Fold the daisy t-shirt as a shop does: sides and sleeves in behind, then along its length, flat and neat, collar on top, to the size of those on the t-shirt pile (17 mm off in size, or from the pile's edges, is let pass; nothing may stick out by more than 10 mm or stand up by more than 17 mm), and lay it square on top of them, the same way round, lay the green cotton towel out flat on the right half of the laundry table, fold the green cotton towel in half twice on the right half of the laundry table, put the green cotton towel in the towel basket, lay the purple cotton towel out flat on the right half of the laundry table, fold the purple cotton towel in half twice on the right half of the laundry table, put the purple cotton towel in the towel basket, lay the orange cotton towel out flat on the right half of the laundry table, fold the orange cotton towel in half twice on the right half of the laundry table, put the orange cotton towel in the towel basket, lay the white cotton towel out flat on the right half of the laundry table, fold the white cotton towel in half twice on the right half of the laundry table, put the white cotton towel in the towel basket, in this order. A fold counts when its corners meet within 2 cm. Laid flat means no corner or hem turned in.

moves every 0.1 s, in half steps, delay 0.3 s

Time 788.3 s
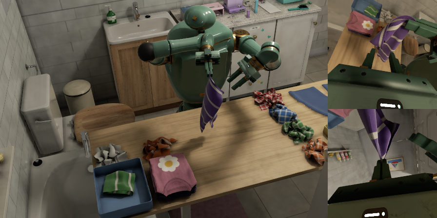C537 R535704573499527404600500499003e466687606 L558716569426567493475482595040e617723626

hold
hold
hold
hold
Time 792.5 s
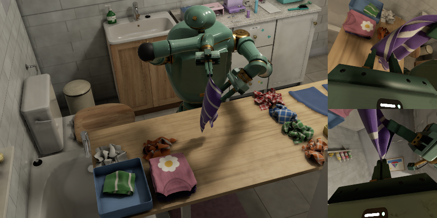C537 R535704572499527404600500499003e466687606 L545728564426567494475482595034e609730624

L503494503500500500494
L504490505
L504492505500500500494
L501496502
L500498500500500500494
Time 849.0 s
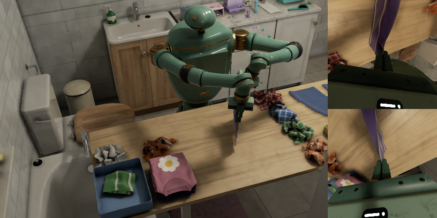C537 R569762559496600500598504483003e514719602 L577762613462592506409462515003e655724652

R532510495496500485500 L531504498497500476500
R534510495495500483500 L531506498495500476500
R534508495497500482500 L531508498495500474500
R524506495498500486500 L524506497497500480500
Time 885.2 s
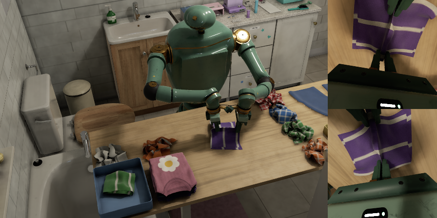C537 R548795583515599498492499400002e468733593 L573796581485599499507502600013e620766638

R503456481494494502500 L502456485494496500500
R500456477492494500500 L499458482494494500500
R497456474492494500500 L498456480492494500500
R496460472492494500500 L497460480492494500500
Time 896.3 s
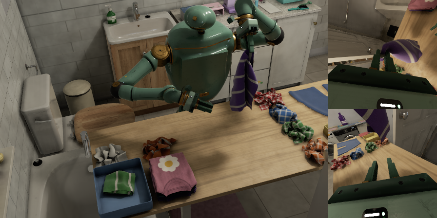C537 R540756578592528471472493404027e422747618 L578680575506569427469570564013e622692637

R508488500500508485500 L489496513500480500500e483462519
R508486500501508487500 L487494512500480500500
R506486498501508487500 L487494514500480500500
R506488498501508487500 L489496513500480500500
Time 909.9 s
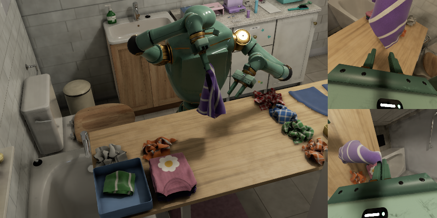C537 R532693568525577441519436425002e454681613 L567753598437556446435499576036e651764660

hold
hold
hold
hold
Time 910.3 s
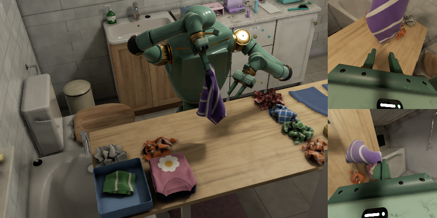C537 R532693568525577441519436425002e454681613 L567753598437556446435499576036e651764660

hold
hold
hold
hold
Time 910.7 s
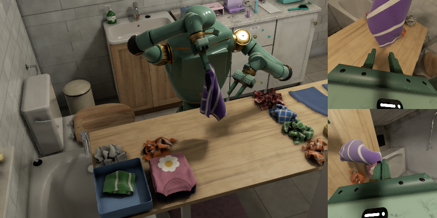C537 R532693568525577441519436425002e454681613 L567753598437556446435499576036e651764660

hold
hold
hold
hold
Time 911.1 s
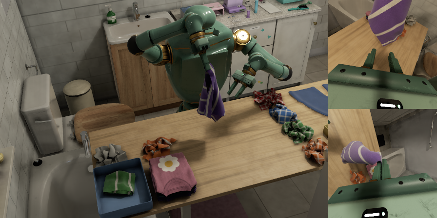C537 R532693568525577441519436425002e454681613 L567753598437556446435499576036e651764660

hold
hold
hold
hold
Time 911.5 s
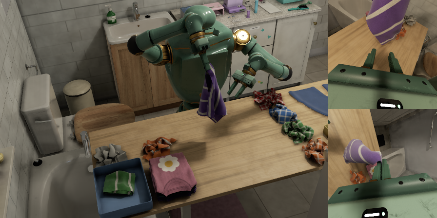C537 R532693568525577441519436425002e454681613 L567753598437556446435499576036e651764660

hold
hold
hold
hold
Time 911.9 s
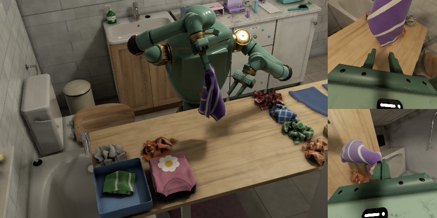C537 R532693568525577441519436425002e454681613 L567753598437556446435499576036e651764660

hold
hold
hold
hold
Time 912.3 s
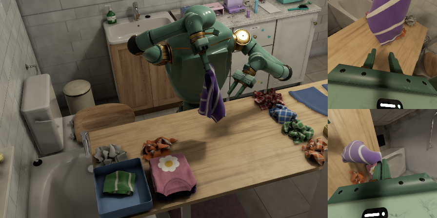C537 R532693568525577441519436425002e454681613 L567753598437556446435499576036e651764660

hold
hold
hold
hold
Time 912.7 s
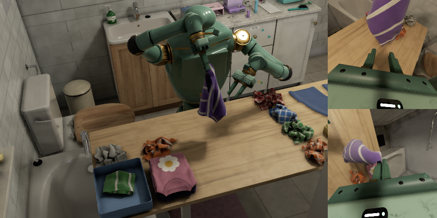C537 R532693568525577441519436425002e454681613 L567753598437556446435499576036e651764660

hold
hold
hold
hold
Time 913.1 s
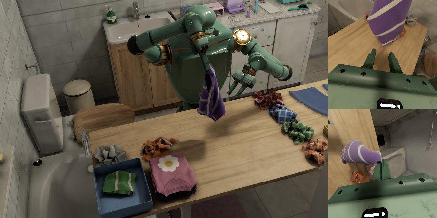C537 R532693568525577441519436425002e454681613 L567753598437556446435499576036e651764660

hold
hold
hold
hold
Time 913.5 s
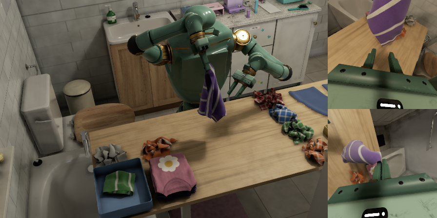C537 R532693568525577441519436425002e454681613 L567753598437556446435499576036e651764660

R502498499501506496500
R504498499506514490500
R508496500508522485500
R511496501509526481500
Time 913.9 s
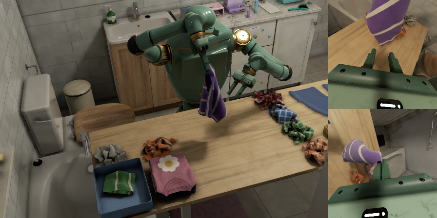C537 R532693568525576441518436425002e454681613 L567753598437556446435499576036e651764660

R511496501511528478500
R510496497512530478500
R510496497513530480500e513482511
R510498497511530480500
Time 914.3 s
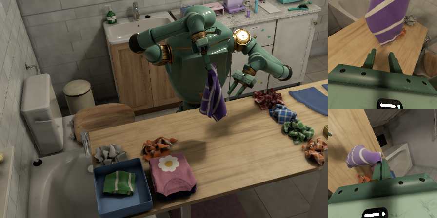C537 R534693567524577441498440420002e456679614 L567753598437556446435499576036e651764660

R510496499511530478500
R512496499511530478500 L498500501
R514494498511528478500
R514492498511528478500
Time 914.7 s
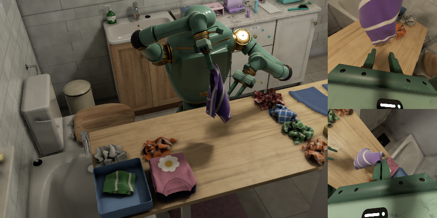C537 R536693567523579443471449419002e458676616 L567753598437556446435499576036e650764660

R512492499512530478500
R514494498513530480500
R516496498511530480500
R516498498511530480500
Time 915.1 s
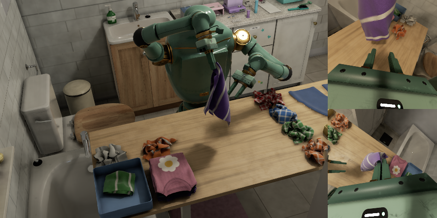C537 R539692566523580444446463424002e461674617 L566753598437556446435499576036e650764660

R515496500511530478500e517504493
R515496500512528478500e517504493
R516496498513528480500
R516494498513530480500e520498498
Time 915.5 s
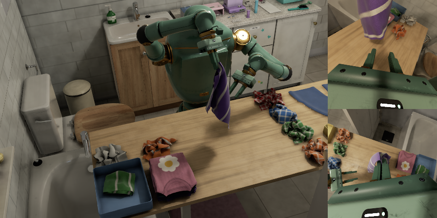C537 R543691565523581446426479436002e466671618 L566753598437556446435499576036e650764660

R518492499511530480500e521504492
R518494497513528480500
R518498497513528480500
R520498497512530478500
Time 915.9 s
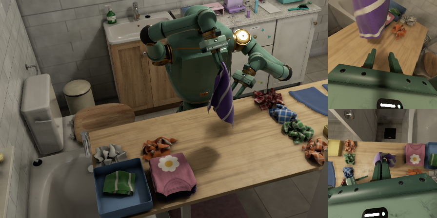C537 R546690565524582449412497453002e470672617 L566753598437556446435499576036e650764660

R520496497512530478500e521506494
R520496497513528480500e521508492
R520496497513528480500e520502497
R518494499511530478500e518498499
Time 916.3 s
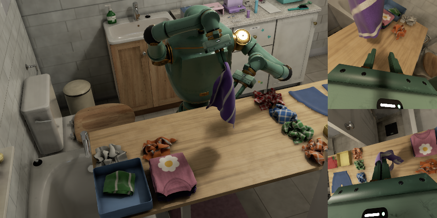C537 R550690564526583451405515474002e474671617 L566753598437556446435499576036e650764660

R518496499512530478500e517506495
R518498499513528480500e517506495
R516496500513528480500e516498500
R516494504513530480500e515498502
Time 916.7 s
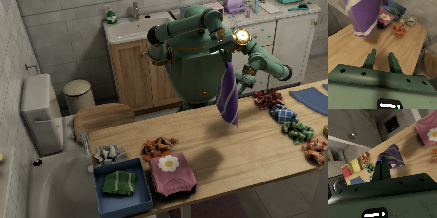C537 R554689563529583453405531497002e478672616 L566753598437556446435499576036e650764660

R516494504514530482500e518504497
R517498501514530482500e519506495
R515496500515530481500
R515496502515530481500
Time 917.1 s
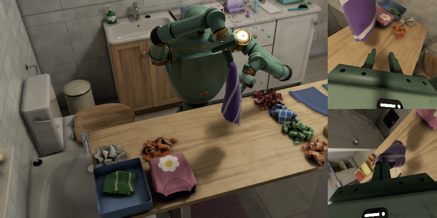C537 R558688563531584455413544521002e482673616 L566753598437556446435499576036e650764660

R515494502514530482500e516506498
R515498502514530482500
R515500500514530482500
R515498502515530481500
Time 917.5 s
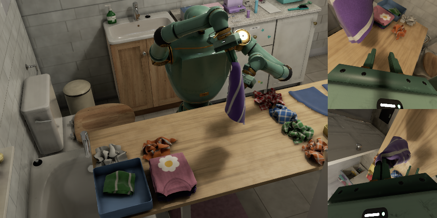C537 R562688563533584457427551545002e486673616 L566753598437556446435499576036e650764660

R513496503515530481500
R513496503514530482500
R513496503514530482500
R511496503514528482500
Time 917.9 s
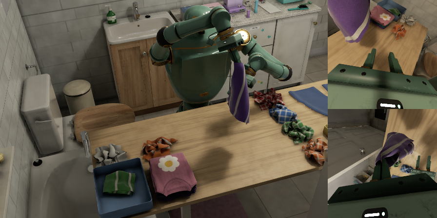C537 R565688563535584459447554565002e489674616 L566753598437556446435499576036e650764660

R509498504511522487500
R505500503507516490500
R503500503
hold
